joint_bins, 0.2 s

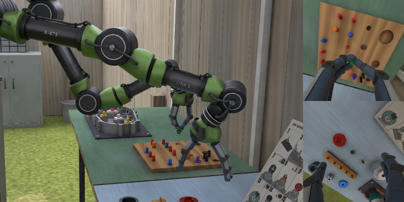R joints 3 73 3 11 -114 18, 707 -237 133, 0 -1 -100, 94 -34 0, 126, tips 0 -75 146, 12 74 147, -12 74 147. L joints 3 22 98 -16 -87 -156, 620 270 126, -7 -4 -100, 86 51 -8, 0, tips 0 10 145, 12 -6 147, -12 -9 146. Torso joints 655. Base. Camera 668 -1392 567, -10 97 -20, 99 11 3

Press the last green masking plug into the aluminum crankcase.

128 128 129 128 128 128 255 128 128 128 128 128 128 128 128 128 140 114 151 125 118 130 0 128 128 128 128 128 128 128 128 128 128 128 128 128
